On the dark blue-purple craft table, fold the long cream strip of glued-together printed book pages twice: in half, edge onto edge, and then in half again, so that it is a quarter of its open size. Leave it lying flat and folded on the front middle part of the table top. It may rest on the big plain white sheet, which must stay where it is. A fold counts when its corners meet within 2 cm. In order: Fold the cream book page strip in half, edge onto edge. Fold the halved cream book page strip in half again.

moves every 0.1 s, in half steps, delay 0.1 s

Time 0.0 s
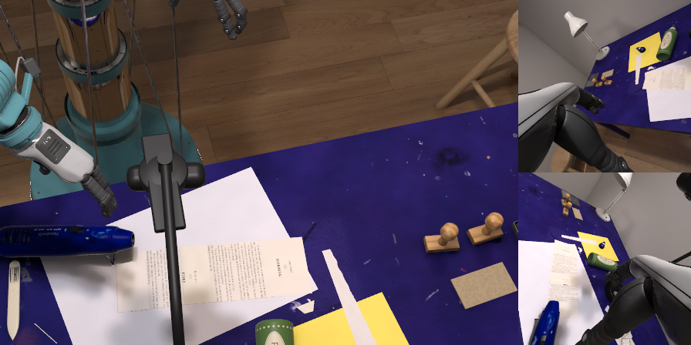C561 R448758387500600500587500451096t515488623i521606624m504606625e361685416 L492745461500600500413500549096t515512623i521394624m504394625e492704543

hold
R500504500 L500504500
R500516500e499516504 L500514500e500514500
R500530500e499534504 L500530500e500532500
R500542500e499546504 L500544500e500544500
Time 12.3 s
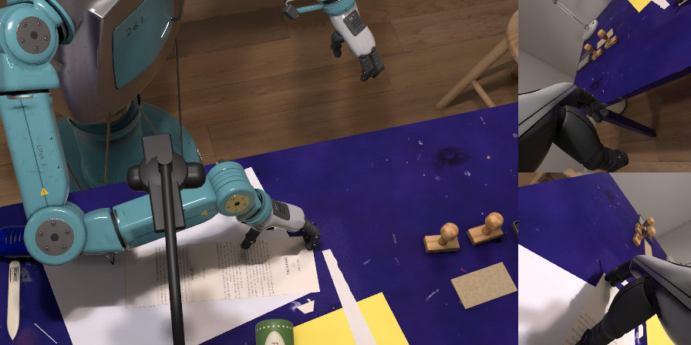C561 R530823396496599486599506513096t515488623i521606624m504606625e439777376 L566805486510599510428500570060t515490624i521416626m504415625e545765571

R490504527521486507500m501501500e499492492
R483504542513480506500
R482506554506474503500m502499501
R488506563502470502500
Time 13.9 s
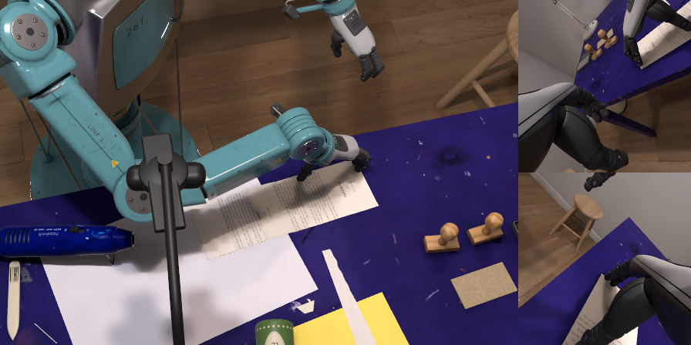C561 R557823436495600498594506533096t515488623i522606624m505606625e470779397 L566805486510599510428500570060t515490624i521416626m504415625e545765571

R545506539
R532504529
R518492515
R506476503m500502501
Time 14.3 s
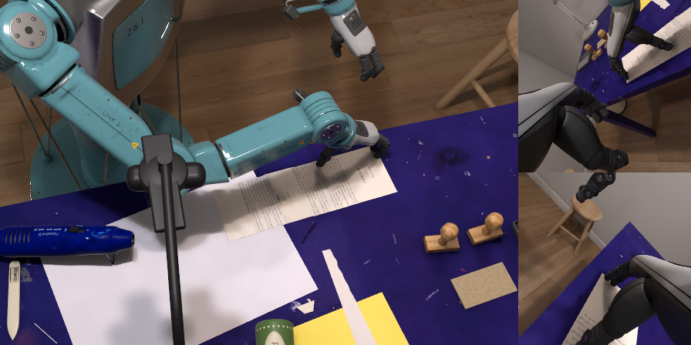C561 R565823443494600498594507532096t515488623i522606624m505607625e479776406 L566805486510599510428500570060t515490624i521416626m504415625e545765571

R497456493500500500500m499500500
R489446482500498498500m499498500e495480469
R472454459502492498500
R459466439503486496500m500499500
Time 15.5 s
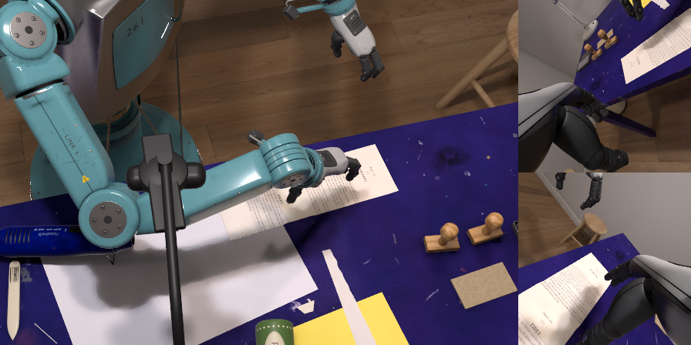C561 R547805416500600500586500551096t515488623i522606624m504607625e460772382 L566805486510599510428500570060t515490624i521416626m504415625e545765571

hold
hold
R498512510500506500500
R495528521500512498500
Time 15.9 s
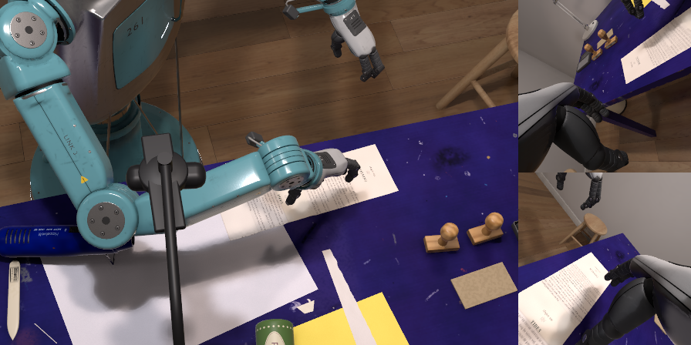C561 R546805416500600500587500549096t515488623i522606624m504607625e460772382 L566805486510599510428500570060t515490624i521416626m504415625e545765571

R489546535498518498500
R488554541498524498500
R491554535500520498500
R494548523501512496500
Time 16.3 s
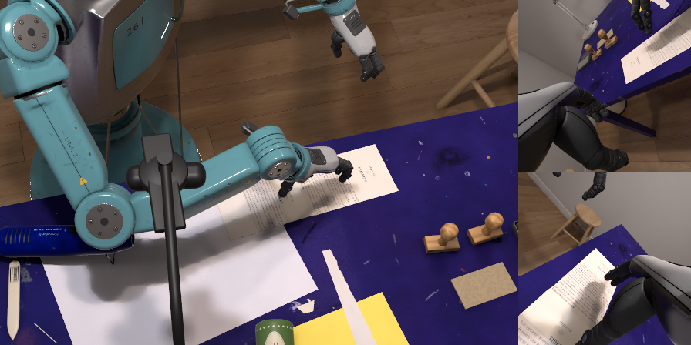C561 R544814423501600499593499537096t515488623i522606624m504607625e457778384 L566805486510599510428500570060t515490624i521416626m504415625e545765571

R496544510
R499538504
R500530500
R500520500
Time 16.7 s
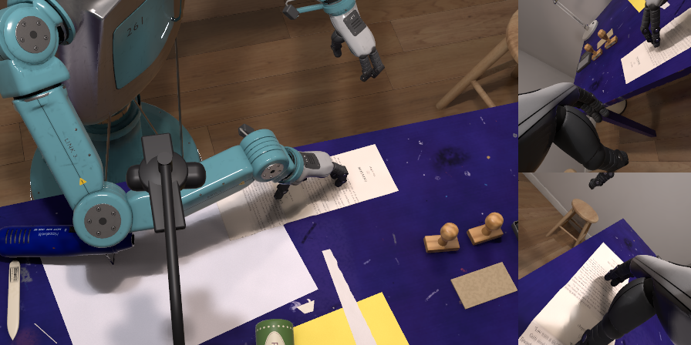C561 R544823425503600499594498534096t515488623i522606624m504607625e455783387 L566805486510599510428500570060t515490624i521416626m504415625e545765571

hold
hold
hold
R498508498t500506502i499491501m500494500
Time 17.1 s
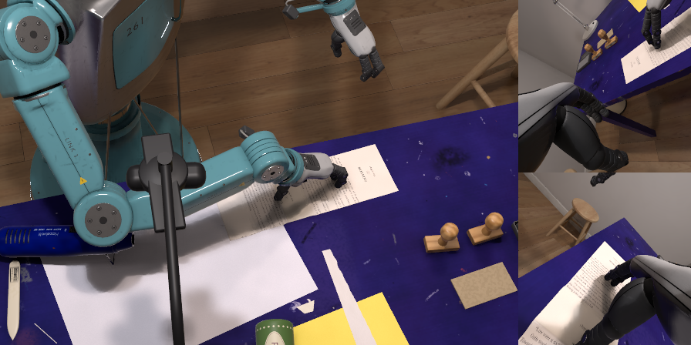C561 R544824425503600499594498534096t515487623i522606624m504607625e455783388 L566805486510599510428500570060t515490624i521416626m504415625e545765571

Rt500511502i499485501m500488500
Rt500512501i500486500m500488500
R498508500500500500500t500511501i500496500m500488500
Rt500514501i500496500m500494500
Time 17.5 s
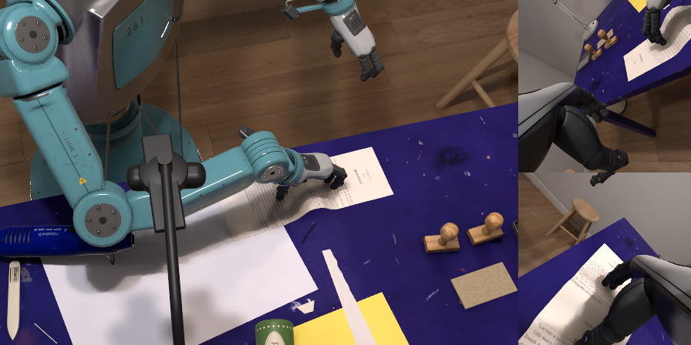C561 R544824425503600499594498534086t515493623i521590625m504597625e455783388 L566805486510599510428500570060t515490624i521416626m504415625e545765571

Rt500508501m500495500
Rt501508501m500495500
Rt501508501m500495500
hold
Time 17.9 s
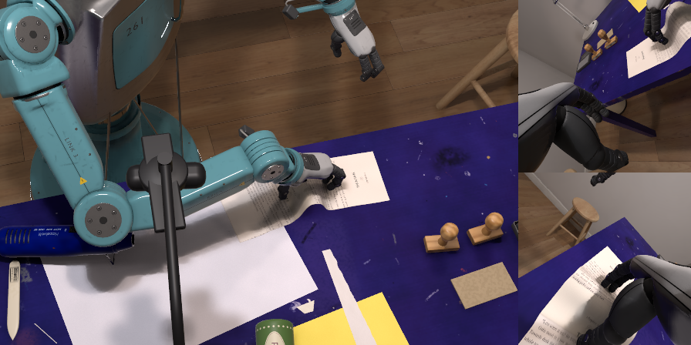C561 R544824425502600499594498534077t514497624i521588625m504590625e455783388 L566805486510599510428500570060t515490624i521416626m504415625e545765571

hold
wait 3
Rt501507501i500497500
Rt501514501i500493500m500496500
Rt501521501i500489500m500494500
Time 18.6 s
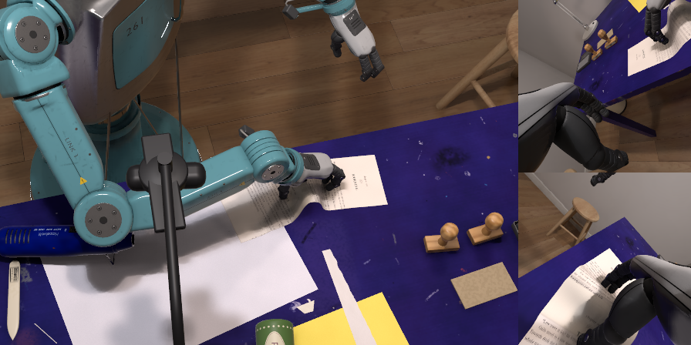C561 R544824425502600499594498534074t514498624i521586625m504588625e455783388 L566805486510599510428500570060t515490624i521416626m504415625e545765571

Rt501522501i500489500m500494500
Rt501519500i500492500m500494500
Rt501512499
Rt501508499m500496500
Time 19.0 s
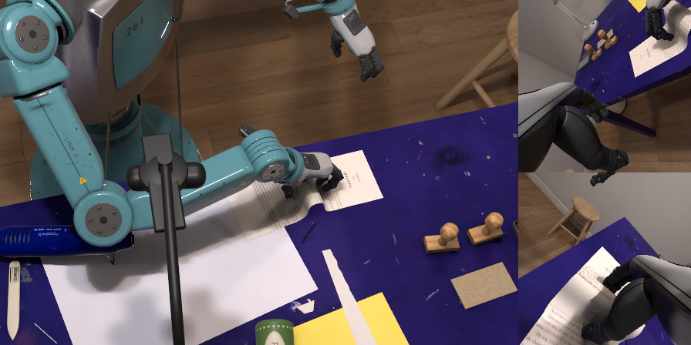C561 R544824425502600499594499534052t514511625i521575625m504581625e455783388 L565805486510599510428500570060t515490624i521416626m504415625e545765571

Ri500498500m500496500
Rt501505500m500496500
hold
Rt501504500
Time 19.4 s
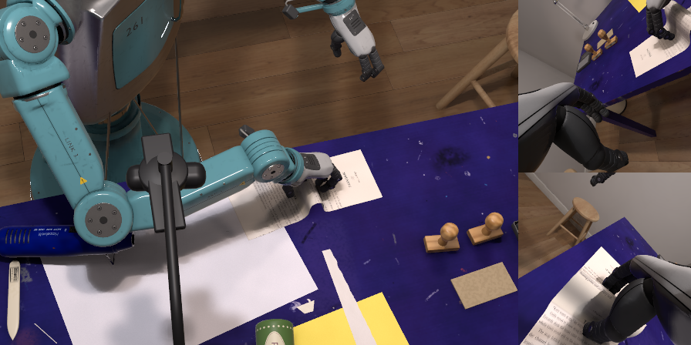C561 R544824425502600499594498534047t514512624i521573625m504575625e455783388 L566805486510599510428500570060t515490624i521416626m504415625e545765571

R500504500t501508500i500498500m500498500
R500492500t501509500i500497500
R500476500m500498500e502488488
R500462500t501506499i500496499m500496500
R500456500t500505499i500495499m500496500
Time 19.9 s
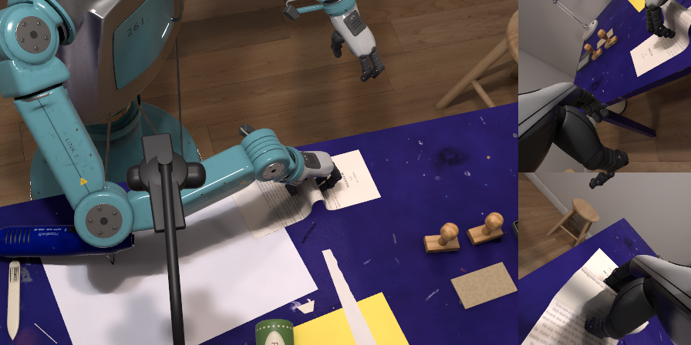C561 R544820425502600499594498534037t515520624i521570625m504573625e456781386 L566805486510599510428500570060t515490624i521416626m504415625e545765571

R500458498t500505499
R500460500i500497500m500497500
R500466500t500503500i500498500
R502476500i500497500m500497500
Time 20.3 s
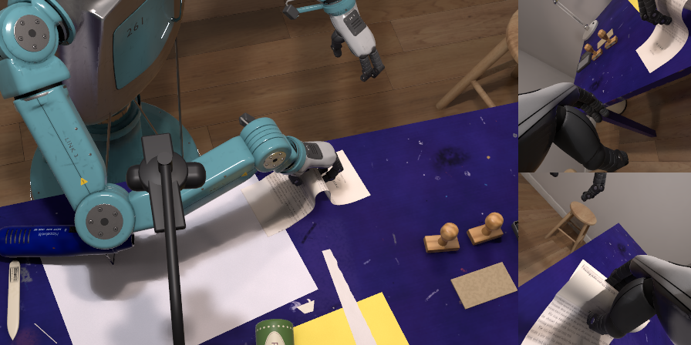C561 R544813425503600499594498534028t515525623i521566625m504569625e457779385 L566805486510599510428500570060t515490624i521416626m504415625e545765571

R500490500t500503500
Rt500503500i500497500m500497500
Rt500503500
Rt500503500i500497500m500497500
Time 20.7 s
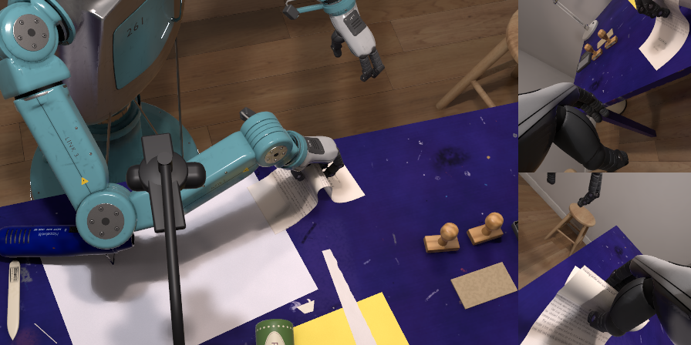C561 R544809425503600499594498534022t515527623i521563625m504566625e458778384 L566805486510599510428500570060t515490624i521416626m504415625e545765571

Rt500503500
Ri500497500m500497500
Rt500503500i500497500
Rm500497500
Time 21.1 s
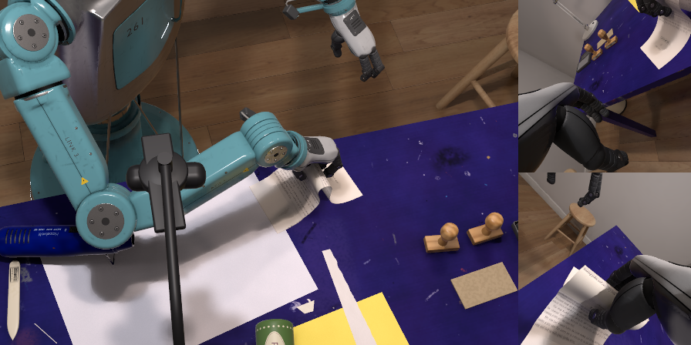C561 R544809425503600499594498534015t516531623i521559625m504562625e458778384 L566805486510599510428500570060t515490624i521416626m504415625e545765571

Rt500503499i500497499
Rt500503499i500497499m500497499
hold
hold
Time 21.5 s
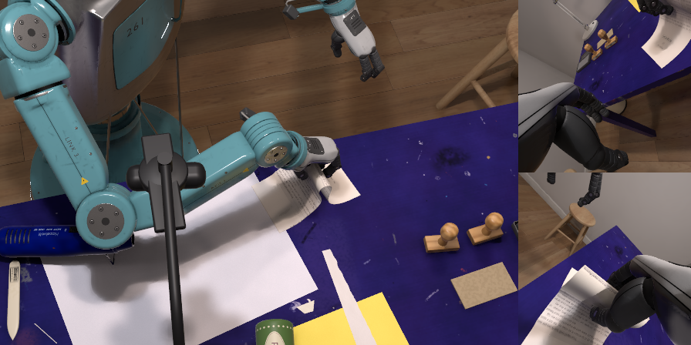C561 R544809425503600499594498534009t516534623i521556624m504560625e458778384 L566805486510599510428500570060t515490624i521416626m504415625e545765571

Rm500499500
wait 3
R500484500499500504500i500499500
R498464500497500508500t500501500
R498448500496502510500
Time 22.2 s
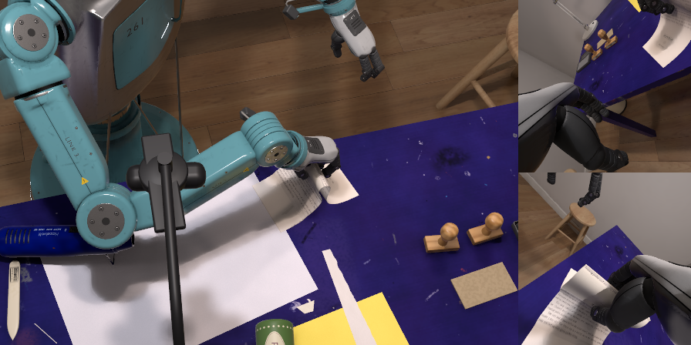C561 R544808425502600499594499534007t516535623i521555624m504558624e458777384 L566805486510599510428500570060t515490624i521416626m504415625e545765571

R496440499496502512500
R494438499496500512500m500499500
R492444499496500514500t500501500 L498500498
R488468498495502521500i500499500 L489500490500504498500
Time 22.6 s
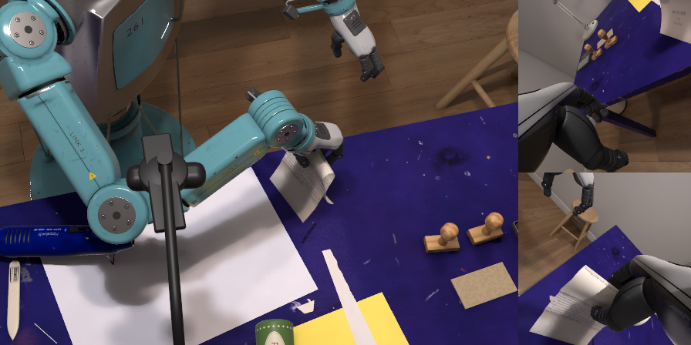C561 R543796424494600496594507534006t516536623i521554624m504558624e464770384 L566805486510599510428500570060t515490624i521416626m504415625e545765571

R486490496491504529500 L477502480501508496500
R486508498491502533500 L459502465503512492500
R490518498491502529500t500501500i500499500m500499500 L442504455504516490500
R502530502495502517500 L435502447504518490500
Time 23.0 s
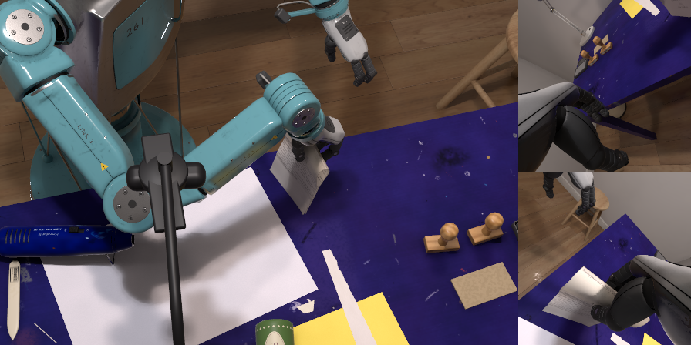C561 R539793424475596491591526531004t516536623i521554624m504557624e471764386 L561806482514599511432501574060t515490624i521416626m504415625e545768567

R513536506 L434504445504520488500
R519542507t500501500i500499500 L434502445504520488500
R521542507 L434504445504520488500e501520427
R521540507m500499500 L434504445504520488500e497516425
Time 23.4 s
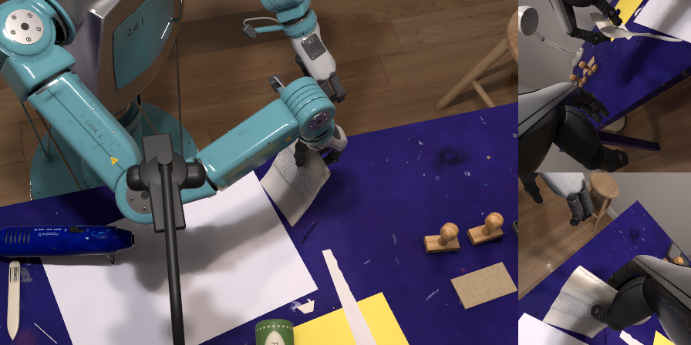C561 R541800425467594490589534530003t516537623i521553624m504556624e474765389 L547806470523597510444505582060t515490624i521416626m504415625e546774554

R521540507t500501500i500499500 L436504446506520489500e494516424
R521540507 L436502446506520489500e488516423
R521540507i500499500m500499500 L434502445504520488500e486514423
R523540508t500501500i500499500 L435504447504518490500e483512425
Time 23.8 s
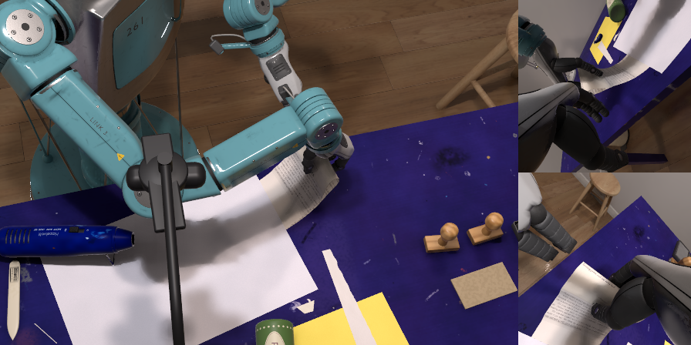C561 R545808426467594490589534530001t516538623i521552624m504555624e476768393 L534807459533594510457506590060t515490624i521416626m504415625e544778537

R523540508 L441504450504518490500
R519536507t500502500i500498500m500499500 L453502460503514492500
R515528506 L466502474501510494500
R510516504m500499500 L482502487
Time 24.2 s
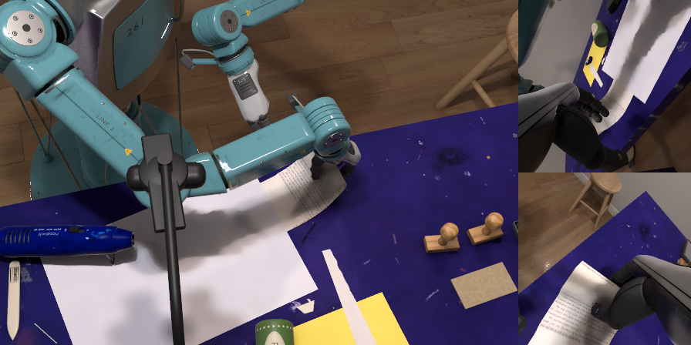C561 R550817428467594490589534530001t516538623i521552625m504555624e478770398 L522807448541591508469506595060t515490624i521416626m504415625e540780523

R504506501t500503499i500498499m500498500
Ri500497499
hold
hold
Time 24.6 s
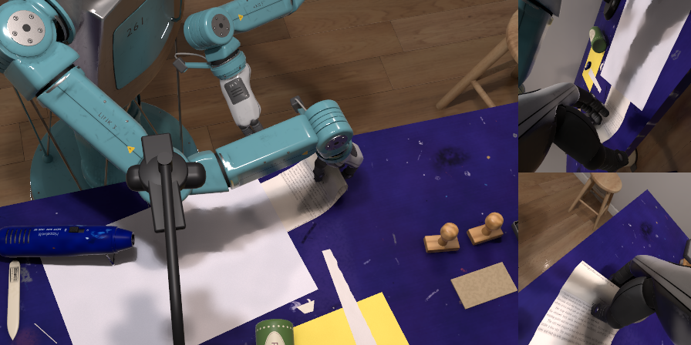C561 R551819428468594490589534530000t516538623i521552625m504553625e479770399 L519807446542590507471506595060t515490624i521416626m504415625e539780520

hold
L504502484
L511502465
L517504442
L522508424
